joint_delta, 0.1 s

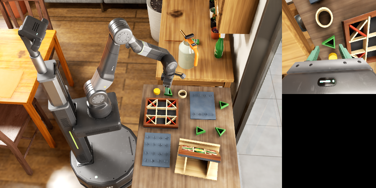R joints -11 34 97 0 50 38, 504 17 875, -1 0 -100, -46 -89 1, 66. Torso joints 405. Base. Camera 206 -1106 2343, 7 60 -79, 98 -18 -6

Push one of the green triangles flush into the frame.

R499507498501492493500 B500500500
